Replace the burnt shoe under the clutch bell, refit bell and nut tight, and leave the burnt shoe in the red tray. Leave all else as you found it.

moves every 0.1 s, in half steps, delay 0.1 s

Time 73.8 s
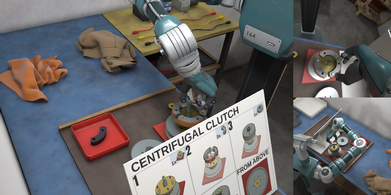C540 R541639405486599499598515511037t515521625i524573626m507573626r490540566l478539559e504584478

R405544432501510488500
R409548434501510486500e536546439
R420554443501508488500e547542429
R445562458499506492500e546544441
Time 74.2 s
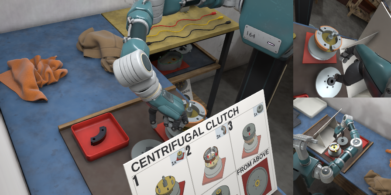C540 R524647393495600500600505506040t515519625i524575626m507575625r490540566l478539559e508594468

R470564474500504496500e541542455
R489550489498502498500e524532472
R498528496
R502512500
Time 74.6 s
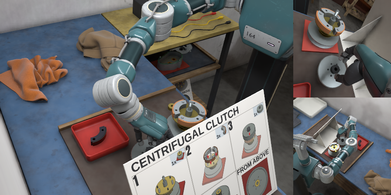C540 R516660387500600500600500502040t515519625i524575626m507575625r490540566l478539559e516601459

R504502500
hold
hold
R502500502
R504508502
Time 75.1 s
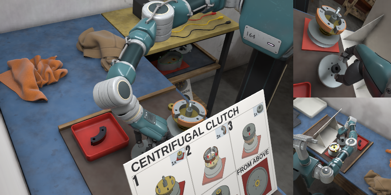C540 R516661387500600500600500502040t515519625i524575626m507575625r490540566l478539559e516602458

R504516500
R506526500
R506530500t500505500i500495500m500497500
R504526502t500507500i500493500m500495500
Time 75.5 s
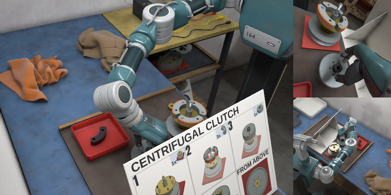C540 R516665386500600500600500502040t515519625i524575626m507575625r490540566l478539559e517604458

R502514500i500493500
R502506500t500505500i500493500m500495500
Rt500505500i500493500m500495500
Rt500505500i500498499m500495500
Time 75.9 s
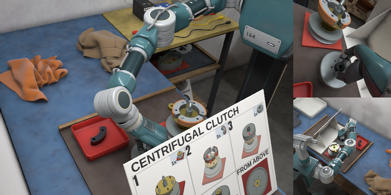C540 R516668386500600500600500502026t515526625i524567626m507568625r490540566l478539559e518606457

Rt500500499m500495500
Rt500502499i499497499m500499500
R504500502t501512497i498489498m499495498r500500499
Rt502521494i498486497m499492496r500500497l501500497
Rt502522493i498486496m499491496
